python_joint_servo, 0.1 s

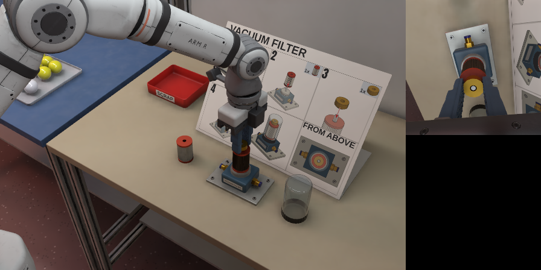R joints 46 43 81 0 56 69, 499 -449 128, 0 0 -100, 90 -43 0, 24. Torso joints 544. Base. Camera -204 -594 799, 71 24 -67, 29 -96 -3
arm.servo_j([0.798, 0.755, 1.419, 0.004, 0.970, 1.212])
arm.gripper.move(0.024)
torso.move(0.544)
base.move(0.000, 0.000, 0.000)

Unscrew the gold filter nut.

arm.servo_j([0.797, 0.755, 1.416, 0.002, 0.974, 0.699])
arm.gripper.move(0.000)
